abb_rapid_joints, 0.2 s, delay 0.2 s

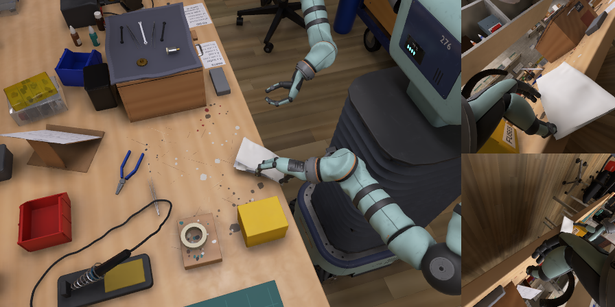R joints 30 74 -87 134 -28 -69 29, 350 -251 778, 89 -34 -31, 21 90 -37, 15, tips 12 26 105, 18 54 105, 3 53 106. L joints 43 41 -75 115 -2 -65 98, 442 27 776, 40 -21 -89, -79 41 -45, 56, tips 13 -5 104, 18 -74 105, 4 -73 105. Torso joints 225. Camera 669 472 1602, -14 -55 -83, -96 27 -1
T_ROB_R: MoveAbsJ [29.7,73.8,-87.3,133.8,-27.6,-68.8,29.0], vmax, fine, tool0;
T_ROB_R: g_MoveTo 15.4;
T_ROB_R: Set_thumb [12.5,25.5,104.6];
T_ROB_R: Set_index [17.7,53.6,104.8];
T_ROB_R: Set_middle [3.2,53.4,105.5];
T_ROB_L: MoveAbsJ [43.2,41.2,-74.7,115.4,-2.4,-64.7,98.0], vmax, fine, tool0;
T_ROB_L: g_MoveTo 56.1;
T_ROB_L: Set_thumb [12.9,-4.9,104.4];
T_ROB_L: Set_index [17.9,-73.7,105.1];
T_ROB_L: Set_middle [3.7,-73.5,105.1];
Set_torso [225.2];

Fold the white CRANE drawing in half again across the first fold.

T_ROB_R: Set_thumb [12.5,25.0,104.4];
T_ROB_R: Set_middle [3.2,52.8,105.3];
T_ROB_L: MoveAbsJ [43.2,41.2,-74.7,115.4,-2.5,-64.7,98.0], vmax, fine, tool0;
T_ROB_L: g_MoveTo 56.0;
T_ROB_L: Set_thumb [12.7,-4.5,103.7];
T_ROB_L: Set_middle [4.3,-73.7,105.1];
